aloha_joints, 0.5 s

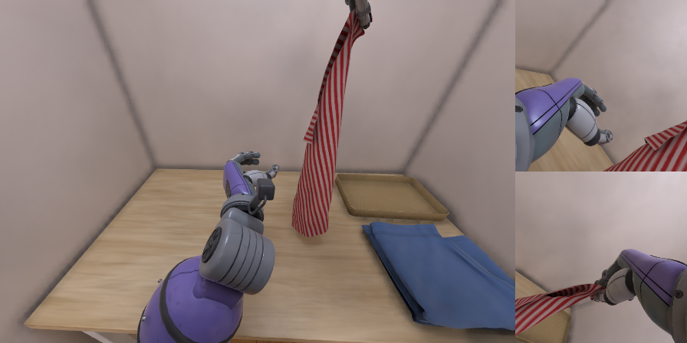R joints 149 25 -82 78 53 -107 38, 586 -185 1376, 20 -51 -84, 95 -13 30, 0, tips 14 40 125, 25 47 125, 8 48 126, -10 43 56. L joints 46 5 -44 133 -37 -79 116, 508 -14 1122, 78 -60 -17, -62 -78 -7, 36, tips 15 -21 125, 24 -72 125, 6 -72 125, -10 -40 66. Torso joints 442. Base. Head 0 35. Camera 169 0 1343, 81 0 -58, 0 -100 0
[0.803, 0.083, -0.770, 2.320, -0.641, -1.380, 2.023, 0.37, 0.015, -0.021, 0.125, 0.024, -0.072, 0.125, 0.006, -0.072, 0.125, -0.010, -0.040, 0.066, 2.595, 0.429, -1.435, 1.357, 0.926, -1.871, 0.658, 0.00, 0.014, 0.040, 0.125, 0.025, 0.047, 0.125, 0.008, 0.048, 0.126, -0.010, 0.043, 0.056, 0.442, 0.000, 0.000, 0.000, -0.001, 0.619]

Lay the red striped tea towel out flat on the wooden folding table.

[0.956, -0.035, -0.939, 2.122, -0.854, -1.516, 2.235, 0.38, 0.015, -0.021, 0.124, 0.024, -0.072, 0.126, 0.006, -0.072, 0.125, -0.010, -0.040, 0.066, 2.595, 0.428, -1.434, 1.356, 0.926, -1.871, 0.658, 0.00, 0.017, 0.064, 0.116, 0.020, 0.039, 0.121, 0.005, 0.038, 0.120, -0.010, 0.042, 0.056, 0.442, 0.000, 0.000, 0.000, -0.001, 0.622]
